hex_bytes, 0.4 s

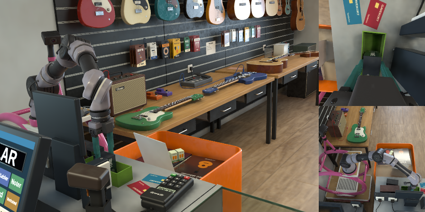R -216 486 1134, 0 100 0, -63 0 -77, 48. Camera 1540, -1 27 96, 100 6 0

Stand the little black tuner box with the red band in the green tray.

8017FE84680080080075C
